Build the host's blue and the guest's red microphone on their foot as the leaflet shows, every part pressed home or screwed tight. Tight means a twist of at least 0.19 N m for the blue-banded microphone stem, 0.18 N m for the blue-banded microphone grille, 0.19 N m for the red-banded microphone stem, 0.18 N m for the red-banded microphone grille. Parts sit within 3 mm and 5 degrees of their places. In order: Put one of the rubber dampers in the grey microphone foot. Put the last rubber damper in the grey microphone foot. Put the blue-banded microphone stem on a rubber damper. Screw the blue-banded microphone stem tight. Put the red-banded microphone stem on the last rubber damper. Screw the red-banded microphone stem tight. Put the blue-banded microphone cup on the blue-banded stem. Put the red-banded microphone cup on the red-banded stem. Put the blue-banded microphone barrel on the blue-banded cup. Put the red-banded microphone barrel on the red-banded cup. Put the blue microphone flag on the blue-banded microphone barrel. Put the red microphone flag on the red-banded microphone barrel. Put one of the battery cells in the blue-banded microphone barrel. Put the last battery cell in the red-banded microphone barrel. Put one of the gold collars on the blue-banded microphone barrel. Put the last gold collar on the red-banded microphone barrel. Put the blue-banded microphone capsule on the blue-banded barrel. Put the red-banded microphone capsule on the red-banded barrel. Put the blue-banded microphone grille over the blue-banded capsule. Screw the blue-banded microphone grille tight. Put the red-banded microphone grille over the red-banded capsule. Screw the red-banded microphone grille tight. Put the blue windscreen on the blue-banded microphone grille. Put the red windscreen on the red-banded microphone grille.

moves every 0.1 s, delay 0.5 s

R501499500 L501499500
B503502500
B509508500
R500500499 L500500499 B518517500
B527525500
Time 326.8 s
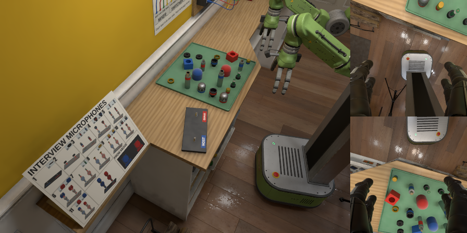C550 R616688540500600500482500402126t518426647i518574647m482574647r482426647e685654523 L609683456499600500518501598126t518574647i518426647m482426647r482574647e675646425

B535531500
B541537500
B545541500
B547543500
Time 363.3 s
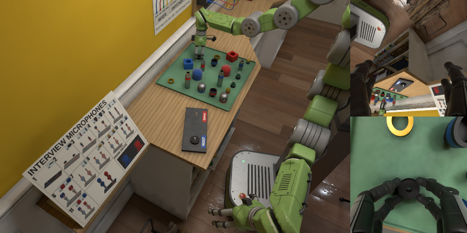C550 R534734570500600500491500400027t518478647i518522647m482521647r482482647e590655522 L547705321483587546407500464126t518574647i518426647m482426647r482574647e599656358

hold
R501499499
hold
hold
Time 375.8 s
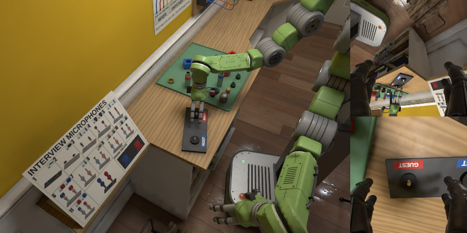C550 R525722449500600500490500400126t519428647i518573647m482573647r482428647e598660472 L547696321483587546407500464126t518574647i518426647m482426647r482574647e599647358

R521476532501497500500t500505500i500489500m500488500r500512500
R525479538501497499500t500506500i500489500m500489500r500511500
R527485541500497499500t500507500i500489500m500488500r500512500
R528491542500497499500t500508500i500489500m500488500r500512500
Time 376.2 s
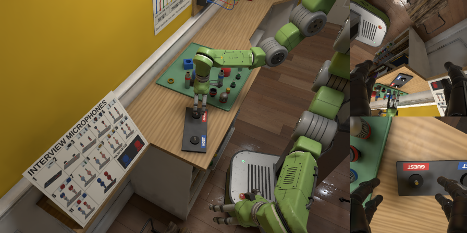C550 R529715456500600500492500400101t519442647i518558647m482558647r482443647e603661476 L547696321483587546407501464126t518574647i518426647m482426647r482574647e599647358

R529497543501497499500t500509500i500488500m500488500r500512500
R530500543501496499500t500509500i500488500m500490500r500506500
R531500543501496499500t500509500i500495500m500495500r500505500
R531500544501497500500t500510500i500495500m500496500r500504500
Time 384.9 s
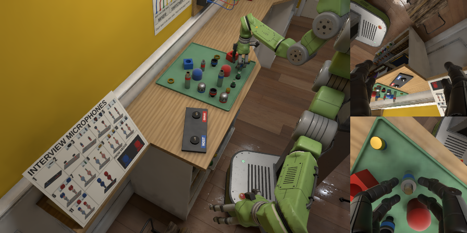C550 R589726540500600500517500401034t519475646i518525647m482525646r482476647e636665481 L547696321483587546407500464126t518574647i518426647m482426647r482574647e599647358

hold
Rt500504500i500495500m500496500r500505500
hold
Rt500504500i500495500m500496500r500505500
Rt500504500i500494500m500496500r500505500
Rt500504500i500494500m500496500r500505500
Rt500504500i500494500m500496500r500505500
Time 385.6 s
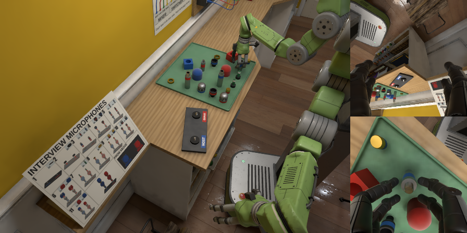C550 R588726541500600500517500401033t519475646i518524647m482524646r482476647e636665481 L547696321483587546407500464126t518574647i518426647m482426647r482574647e599647358

Rt500499500i500500499m500496500r500505500
Rt500499500m500496500r500505500
Rm500496500r500505500
Rm500496500r500505500
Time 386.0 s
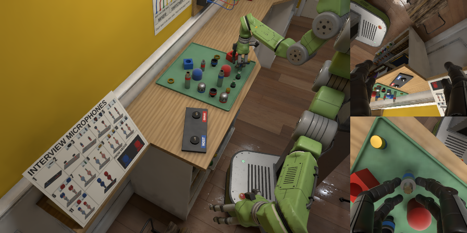C550 R588726541500600500516500401022t519480647i518519647m482519646r482483647e636665481 L547696321483587546407500464126t518574647i518426647m482426647r482574647e599647358

Rm500496500r500505500
Rm500496500r500505500
Rm500496500r500505500
Rm500496500
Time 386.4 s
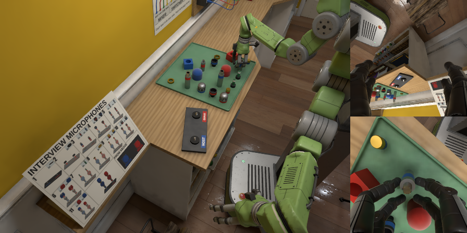C550 R588726541500600500517500401024t519480647i518519647m482515646r482488647e636665481 L547696321483587546407500464126t518574647i518426647m482426647r482574647e599647358

Rm500496500
Rm500495500
Rt500502500i500499500m500498500r500503499
Rt500510497i500487496m500487494r500514493
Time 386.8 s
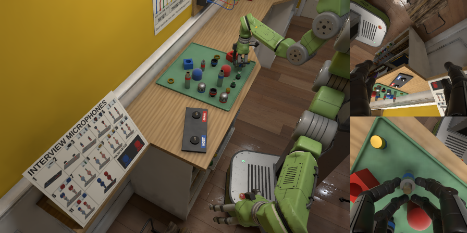C550 R588726541500600500516500401024t519480647i518519646m482510646r482494647e636665481 L547696321483587546407500464126t518574647i518426647m482426647r482574647e599647358

Rt500518493i500475489m500477486r500526485
Rt500522490i500468484m500470480r500532479
Rt500521490
Rt500522489i500469484m500470481r500531479
R501498500
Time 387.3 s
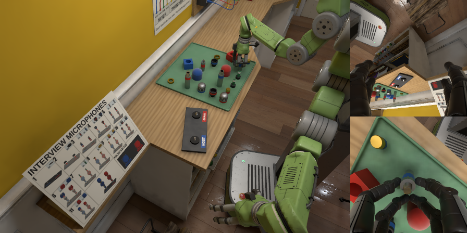C550 R588726541500600500517500401021t519481647i518519646m482508647r482495647e636665481 L547696321483587546407500464126t518574647i518426647m482426647r482574647e599647358

R501496500t500522490
R501494500
R501491500
R501487500
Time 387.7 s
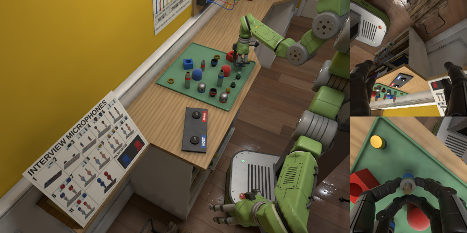C550 R588726541500600500517500401018t519483646i518517646m482506646r482497646e636665481 L547696321483587546407500464126t518574647i518426647m482426647r482574647e599647358

R501484500500499500500
R501481500500497500500
R501478500499495500500
R499476496499492500500
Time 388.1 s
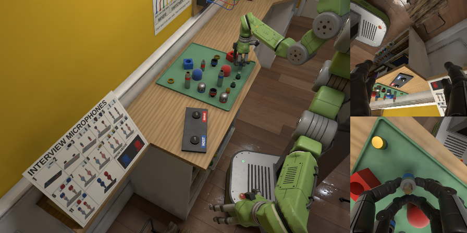C550 R588724540500600500516500401018t519483646i518517646m482506646r482497646e636664481 L547696321483587546407500464126t518574647i518426647m482426647r482574647e599647358

R496474490500489500500
R493478482500487500500
R489485474500484500500
R486492468499482500500
